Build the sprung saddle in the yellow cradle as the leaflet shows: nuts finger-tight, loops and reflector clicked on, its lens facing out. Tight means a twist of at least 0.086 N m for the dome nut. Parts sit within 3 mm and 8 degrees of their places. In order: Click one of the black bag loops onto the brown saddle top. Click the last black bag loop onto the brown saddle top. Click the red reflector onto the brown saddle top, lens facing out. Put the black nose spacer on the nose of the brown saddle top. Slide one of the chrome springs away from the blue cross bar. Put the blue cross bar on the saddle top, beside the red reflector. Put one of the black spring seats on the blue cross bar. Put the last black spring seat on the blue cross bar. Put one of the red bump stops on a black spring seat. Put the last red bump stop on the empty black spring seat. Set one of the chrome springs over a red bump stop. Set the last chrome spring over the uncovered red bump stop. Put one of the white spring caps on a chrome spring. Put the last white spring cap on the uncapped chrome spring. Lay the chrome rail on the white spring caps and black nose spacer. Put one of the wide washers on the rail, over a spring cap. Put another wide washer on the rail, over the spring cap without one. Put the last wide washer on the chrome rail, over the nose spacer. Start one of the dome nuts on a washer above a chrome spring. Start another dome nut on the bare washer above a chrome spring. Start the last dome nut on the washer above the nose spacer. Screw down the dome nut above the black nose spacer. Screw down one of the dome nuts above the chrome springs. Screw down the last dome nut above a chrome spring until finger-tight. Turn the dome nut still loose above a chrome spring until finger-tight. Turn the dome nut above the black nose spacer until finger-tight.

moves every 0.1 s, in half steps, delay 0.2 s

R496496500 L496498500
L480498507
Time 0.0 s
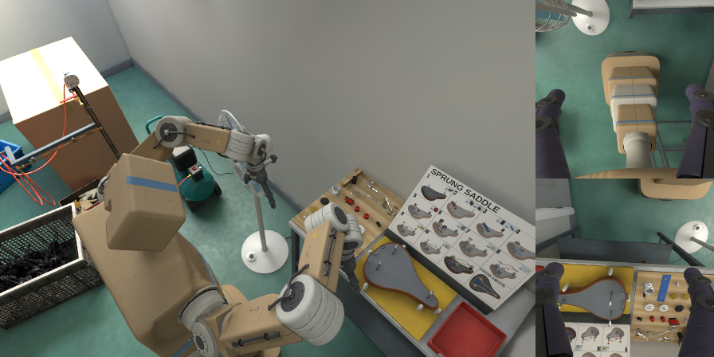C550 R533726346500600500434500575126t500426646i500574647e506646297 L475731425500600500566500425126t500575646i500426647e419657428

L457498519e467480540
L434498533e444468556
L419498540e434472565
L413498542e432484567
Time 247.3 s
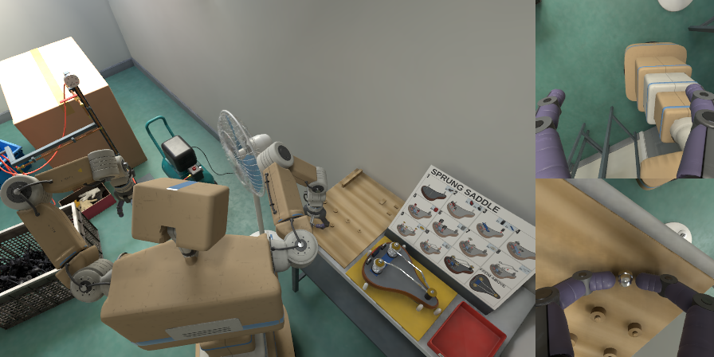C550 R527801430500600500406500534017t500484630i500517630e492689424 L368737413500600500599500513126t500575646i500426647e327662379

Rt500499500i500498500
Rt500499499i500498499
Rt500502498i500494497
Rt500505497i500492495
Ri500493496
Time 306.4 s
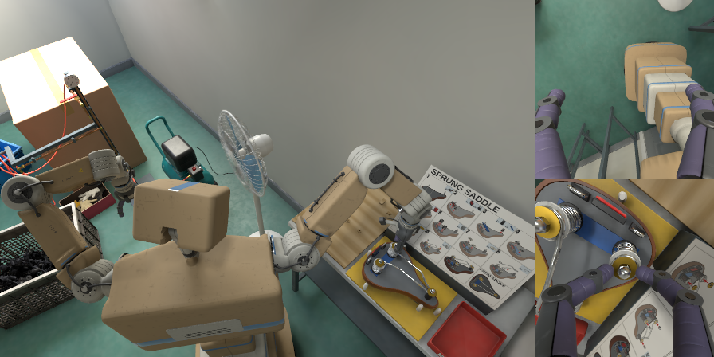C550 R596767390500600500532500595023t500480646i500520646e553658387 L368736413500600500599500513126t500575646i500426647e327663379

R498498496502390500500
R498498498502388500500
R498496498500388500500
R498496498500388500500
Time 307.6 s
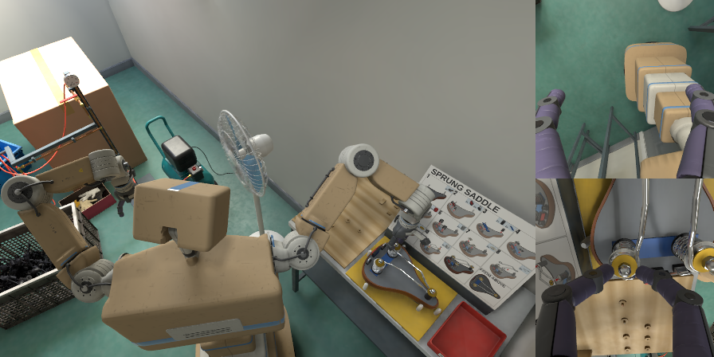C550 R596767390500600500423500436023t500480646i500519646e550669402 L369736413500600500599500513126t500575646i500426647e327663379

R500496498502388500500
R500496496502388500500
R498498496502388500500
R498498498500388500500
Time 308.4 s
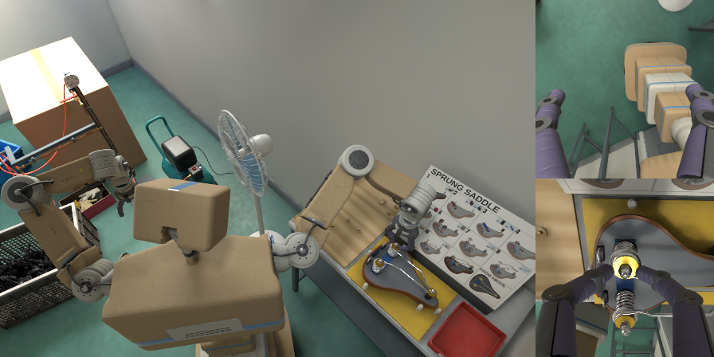C550 R597767390500600500563500422023t500480646i500519646e550678408 L369737413500600500599500513126t500575646i500426647e327663379

R498498498500434502500
R498500498500476500500t500506500
Rt500506500i500495500
R498498498500508500500t500501499i500495500
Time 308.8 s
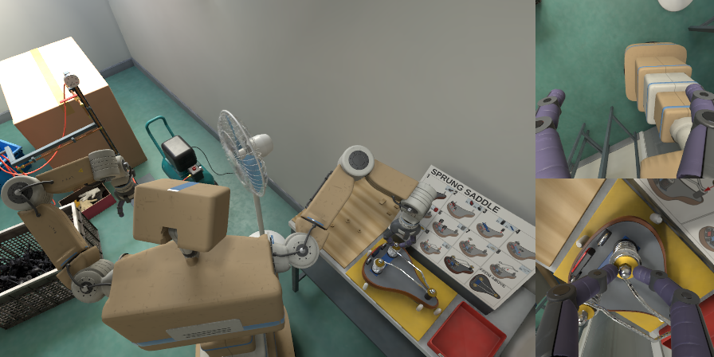C550 R596767390500600500598500480015t500485646i500516646e550678408 L368736413500600500599500513126t500575646i500426647e327663379

R500498496500546500500t500502499i500499500
R500498496500588500500t500505497i500494497e501478488
R498498496500610500500t500508498i500493497
R498498498500614500500t500508497
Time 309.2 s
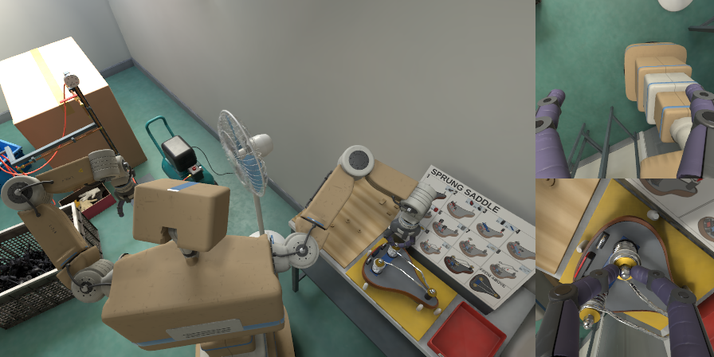C550 R597768390500600500592500460011t500486646i500514647e550678408 L368736413500600500599500513126t500575646i500426647e327663379

R498496498500614498500t500507498
R498496496500612498500
R498498496500614500500
R498498496500614500500e503476480
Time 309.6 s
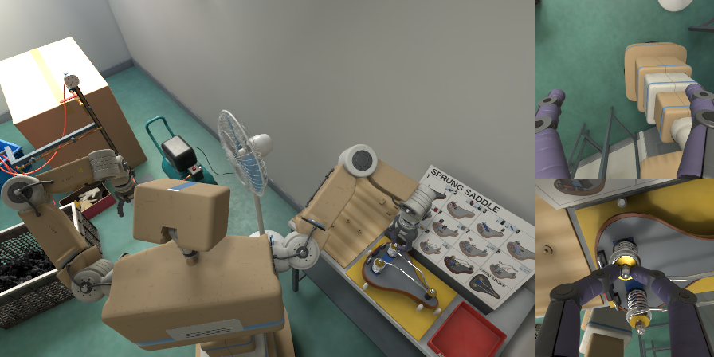C550 R596768390500600500533500406010t500488646i500514646e550673404 L369736413500600500599500513126t500575646i500426647e327663379

R498496496500614500500
R496496498500614500500
R498498496498612500500
R496498498498614500500
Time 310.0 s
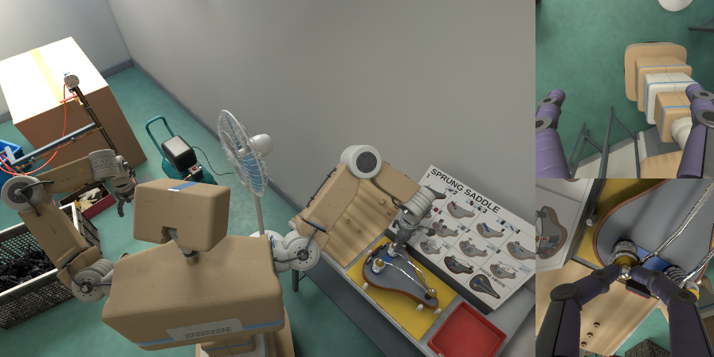C550 R597768390500600500452500412010t500487646i500513646e550668400 L369736413500600500599500513126t500575646i500426647e327663379

R496496498500614498500
R496496498500614498500e502480478
R496498498500610500500
R496498498500614500500
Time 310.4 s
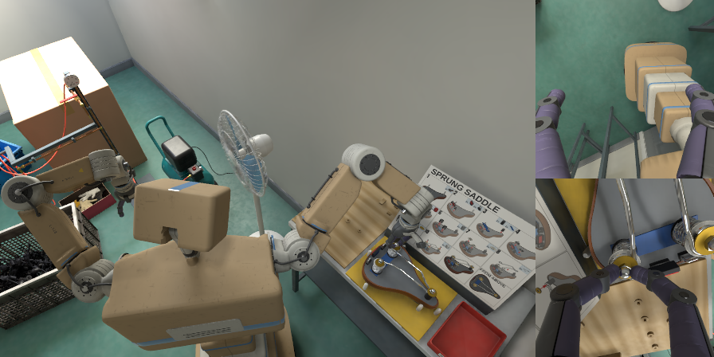C550 R597768390500600500403500476010t500487647i500513646e551664397 L369736413500600500599500513126t500575646i500426647e327663379

R496498498500614500500
R496496500500612500500
R498496500500612500500
R498498500500612500500
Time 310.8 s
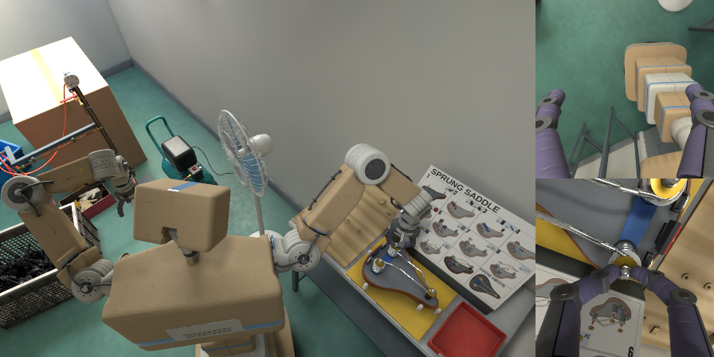C550 R596768390500600500417500556010t500487647i500513646e552660392 L369736413500600500599500513126t500575646i500426647e327663379

R498498500500612500500e505494486
R498496500502614500500e502500500
R498498500502614500500
R498498500500614500500
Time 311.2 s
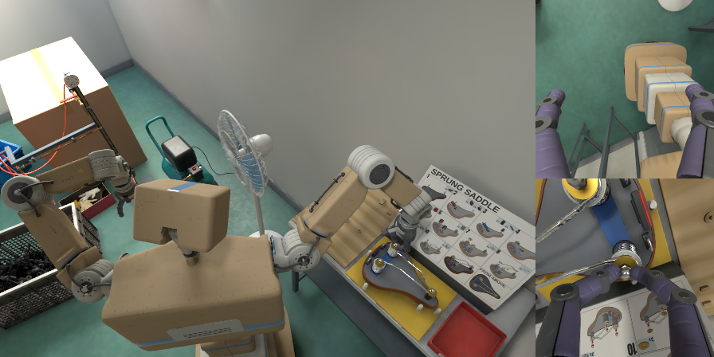C550 R596768390500600499485500599009t500487647i500513646e553658387 L368736413500600500599500513126t500575646i500426647e327663379

R498496498500614500500
R500496498500606498500
R498498498500566498500
R498498500500524500500
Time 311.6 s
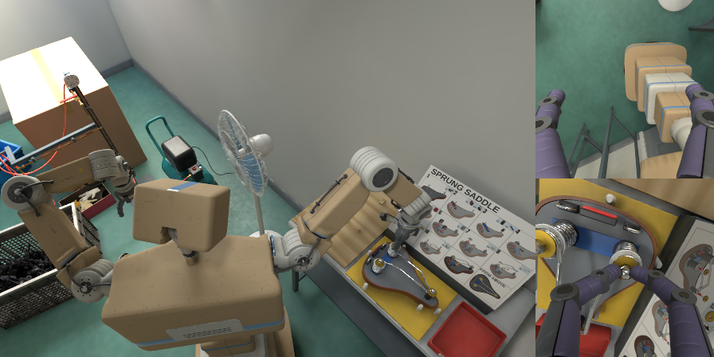C550 R596768390500600500563500578009t500487647i500513646e554657384 L369736413500600500599500513126t500575646i500426647e327663379

R500498498500504500500
R500498498
Rt500505498i500495498
Rt500502499i500498499
Rt500499500i500501500
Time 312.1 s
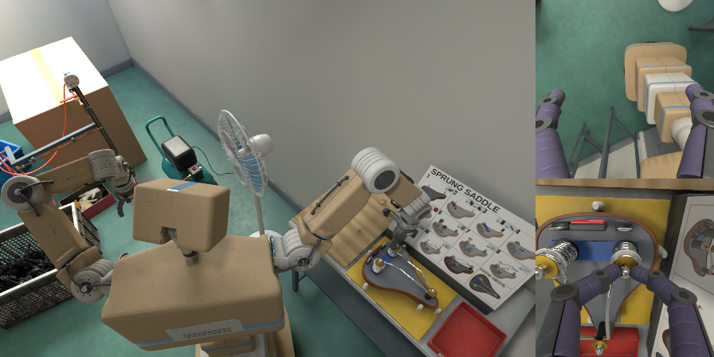C550 R596768390500600500577500564009t500487647i500513646e554656383 L368736413500600500599500513126t500575646i500426647e327663379

Rt500497500i500503500
Rt500495500i500505500
Rt500493499i500507500
Rt500496500i500507501
Rt500499500i500502501
R498496498500494500500
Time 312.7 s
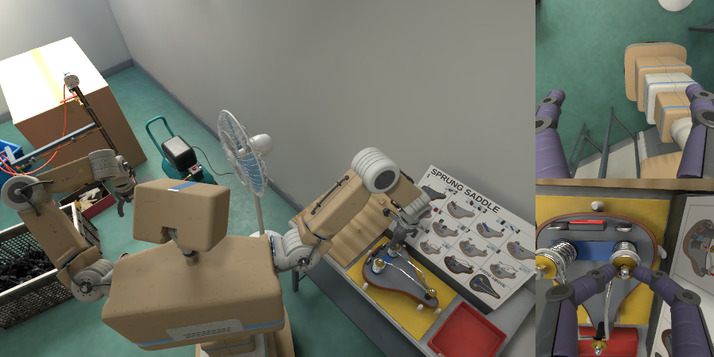C550 R596768390500600500577500564020t500482647i500518646e554657383 L369736413500600500599500513126t500575646i500426647e327663379

R498494498500458500500i500498500
R498492498502420500500
R498494498502402500500
R498496498500398500500
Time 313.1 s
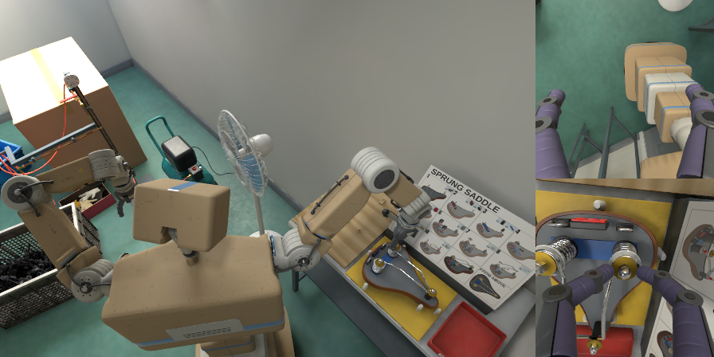C550 R596768390500600499569500573023t500480646i500520647e554657384 L369736413500600500599500513126t500575646i500426647e327663379

R498496498500398500500
R498496498500398500500
R500498496500400500500
R498498496500398502500
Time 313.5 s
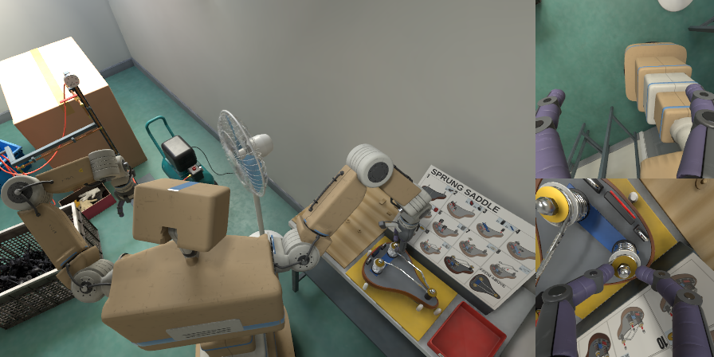C550 R596767390500600500511500599022t500480647i500519647e552658389 L369736413500600500599500513126t500575646i500426647e327663379

R498496498500400502500
R498496498500398500500e495512516
R498496498502398500500
R498496496502406500500t500506500i500495500
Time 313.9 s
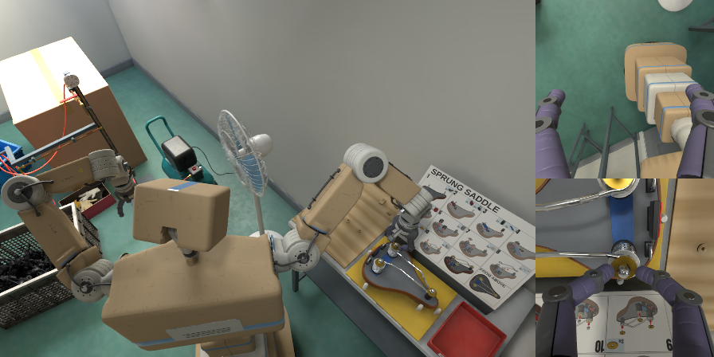C550 R596767390500600500434500575022t500480647i500519647e551662394 L369736413500600500599500513126t500575646i500426647e327663379

R498498496500440500500
R498500498500478500500t500506500i500495500
Rt500501500i500495500
R498498498500508500500t500501499i500495500
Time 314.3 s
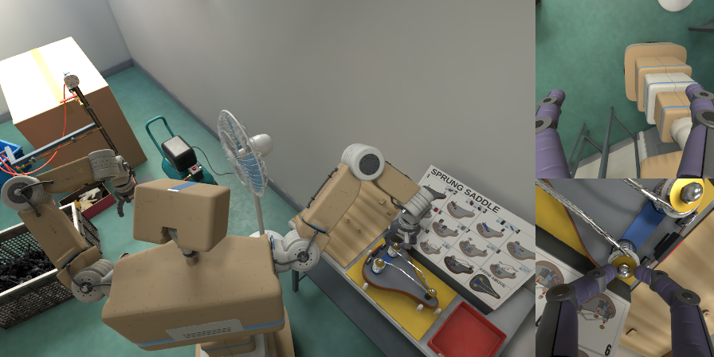C550 R596767390500600500402500522015t500485647i500516647e550664397 L369736413500600500599500513126t500575646i500426647e327663379

R498498498500544500500i500495500
R498498498500580500500t500505498i500497498
R498498498500598500500t500509497i500493496
R500498498500604500500
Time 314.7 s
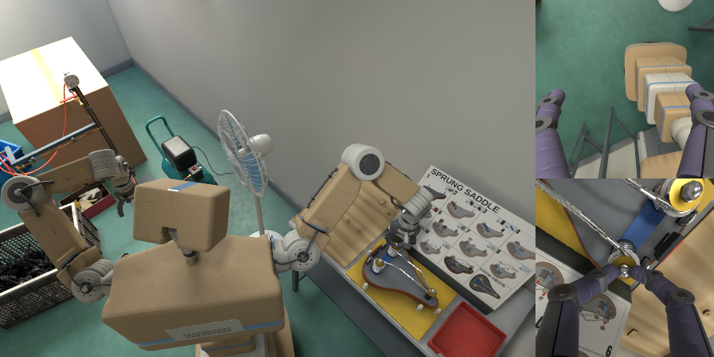C550 R596768390500600500405500532011t500485646i500512647e551664396 L368736413500600500599500513126t500575646i500426647e327663379

R498498498500604500500
R498498498500600498500t500507498
R498498498500602498500
R498498498500600500500t500506498
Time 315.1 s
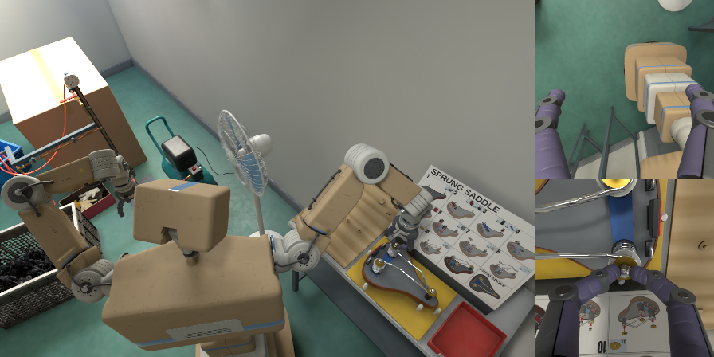C550 R596768390500600500451500587009t500487646i500512646e552661392 L369736413500600500599500513126t500575646i500426647e327663379

R498498498500602500500e510488471
R498498498500602500500
R498498498500602500500
R498498498500596500500
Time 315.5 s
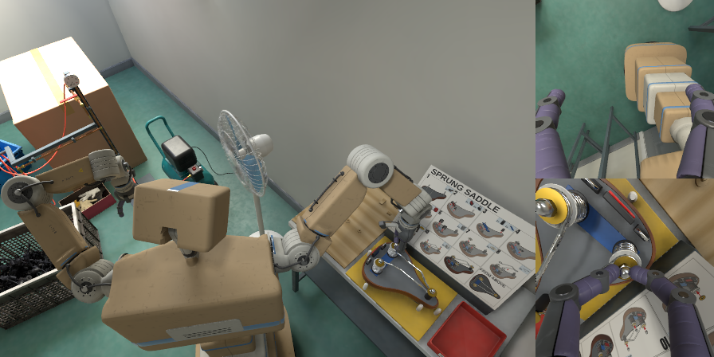C550 R596768390500600500523500597009t500487646i500513646e553658387 L369736413500600500599500513126t500575646i500426647e327663379

R498496498500562500500
hold
R498498498
hold
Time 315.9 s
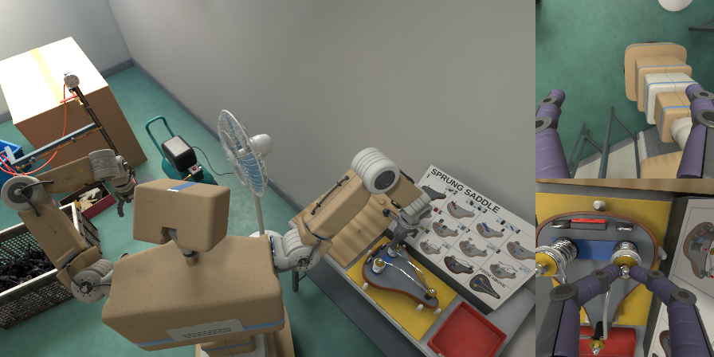C550 R596768390499600500577501564009t500487646i500513646e554657382 L369736413500600500599500513126t500575646i500426647e327663379

Rt500504498i500494498
Rt500501499i500498499
Rt500499500i500501500
Rt500497500i500503500
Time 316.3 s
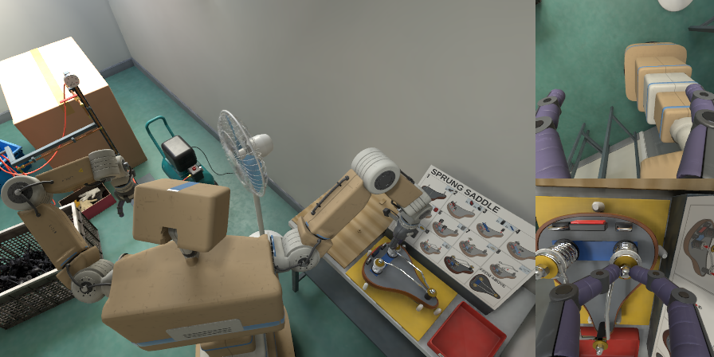C550 R596768390499600500577501564010t500487646i500513646e554657382 L369736413500600500599500513126t500575646i500426647e327663379

Rt500495500i500505500
Rt500494500i500506500
Rt500496500
Ri500502500
R500492498
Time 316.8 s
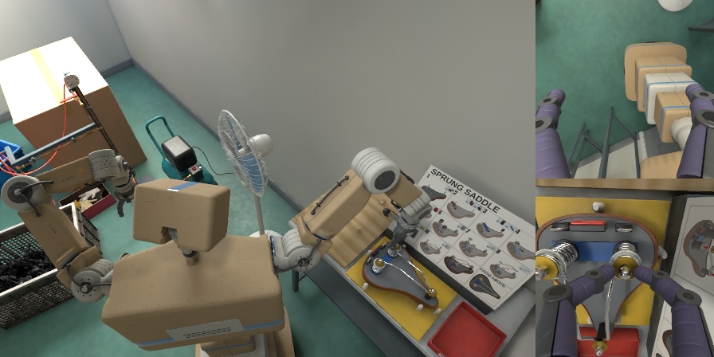C550 R596768390499600500577501564021t500481646i500518646e555657382 L369736413500600500599500513126t500575646i500426647e327663379

R498476498500498498500
R498460496500490498500
R494456494502462500500
R489462491500432502500e473488518
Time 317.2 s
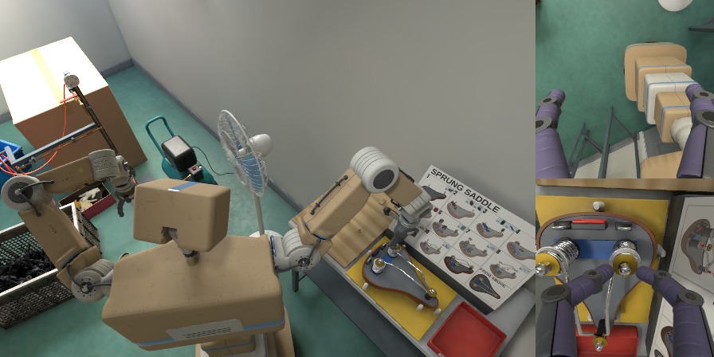C550 R596765390500600500576500565023t500480646i500520646e553656382 L369736413500600500599500513126t500575646i500426647e327663379

R489476489500412500500e476500534
R489486489500402500500
R487492487500400500500
R487494485500400502500
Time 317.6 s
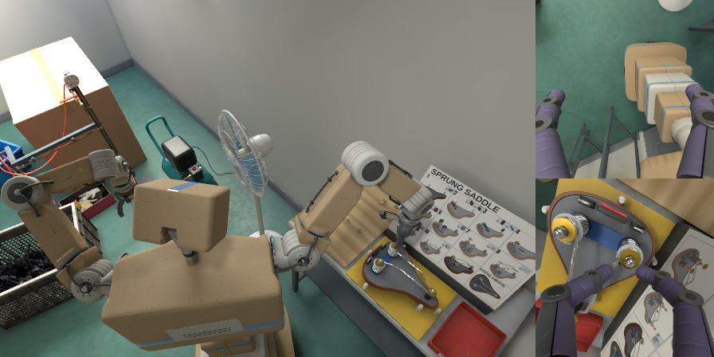C550 R595759389500600500534500594023t500480646i500520646e548653385 L368736413500600500599500513126t500575646i500426647e327663379

R487494487500400502500
R487494489500398500500
R487494487500400500500
R487494487500400500500
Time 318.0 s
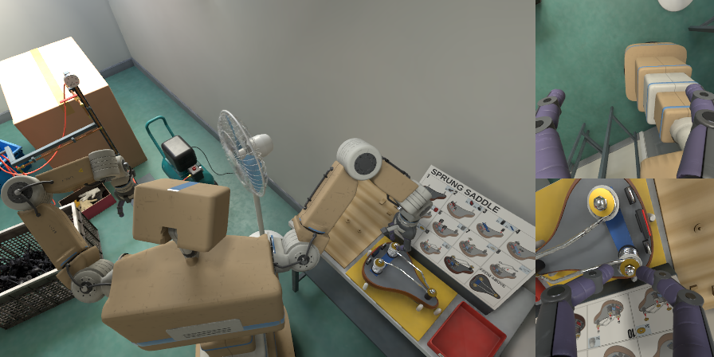C550 R592758386500600500462500592023t500480646i500520646e546654391 L369736413500600500599500513126t500575646i500426647e327663379

R487494487500398500500
R487494487500398500500e493506515
R487494489500398502500
R487494487500400502500
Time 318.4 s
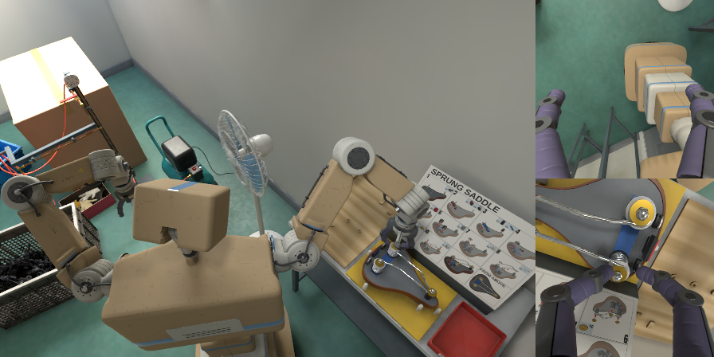C550 R590757384500600500409501542023t500480646i500520646e543656396 L369736413500600500599500513126t500575646i500426647e327663379

R487494487500400500500e491506513
R487492487502400500500e490500507
R485492487500398500500e493504509
R487494487500398500500e493508513
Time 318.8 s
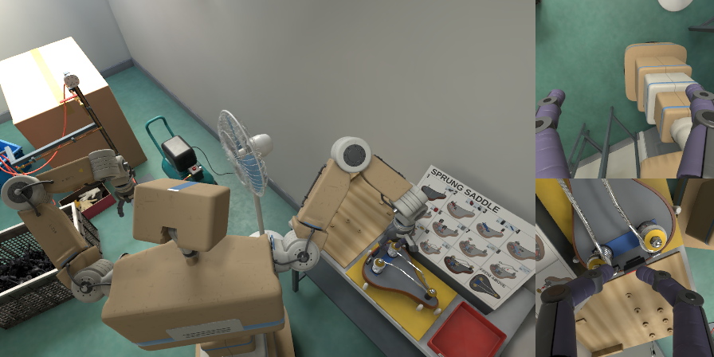C550 R587757382500600500404500470023t500480646i500520646e542657398 L369737413500600500599500513126t500575646i500426647e327663379

R487494489500400500500e495510514
R487494487500398500500e495510514
R487494487500400500500e495508512
R487494487500400500500
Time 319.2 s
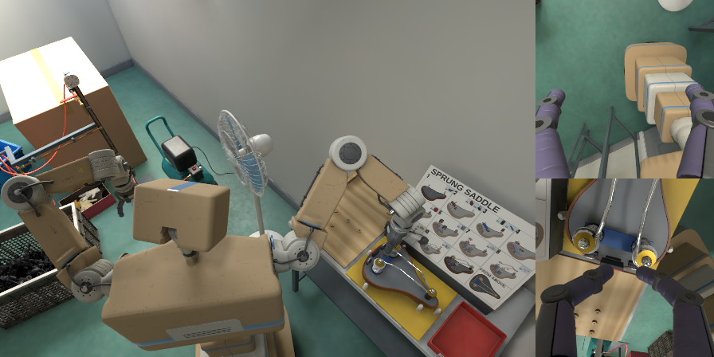C550 R585756380500600500450500413023t500480646i500520646e541659400 L369736413500600500599500513126t500575646i500426647e327663379

R487494489500402502500
R487494487500398502500
R487494487500398500500
R487494487500398500500
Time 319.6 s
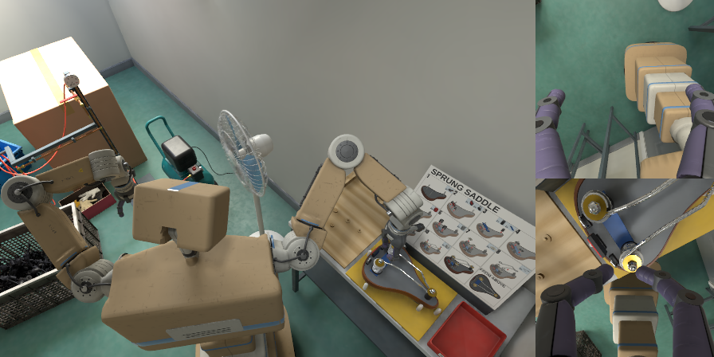C550 R583755378500600500512500401023t500480646i500520646e540660403 L368736413500600500599500513126t500575646i500426647e327663379

R487494487500400500500e496504504
R487500487500404502500
R489516491500428502500
R493532492500452500500
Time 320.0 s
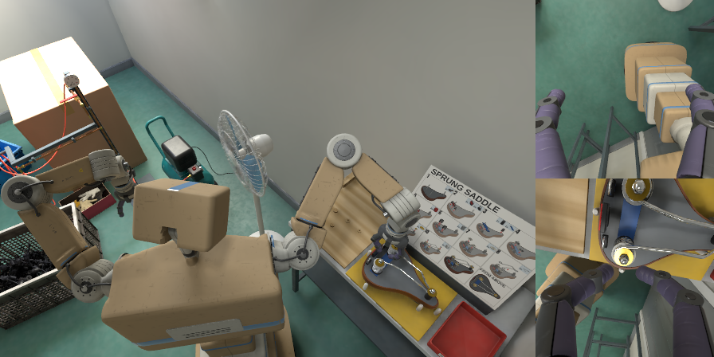C550 R580755376500600500582500443023t500480646i500520646e539662405 L368737413500600500599500513126t500575646i500426647e327663379

R496534494500474500500
R498524496
R498512498
R498500498502500500500
